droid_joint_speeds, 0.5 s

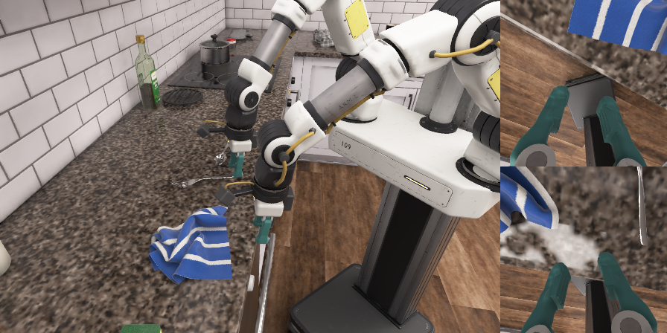R joints 20 21 12 122 -11 32 19, 422 -239 99, 9 -4 -99, -33 -95 1, 30. L joints -19 39 7 90 -5 44 -3, 502 -26 103, 10 -7 -99, -51 -86 1, 31. Torso joints 742. Camera 785 332 557, -48 -67 -56, -81 58 0

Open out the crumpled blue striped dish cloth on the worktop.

[-0.27, 0.19, -0.11, -0.16, -0.09, -0.06, 0.40, 0.58, 0.08, 0.29, 0.06, -0.36, -0.04, 0.03, -0.29, 0.58, 0.000]
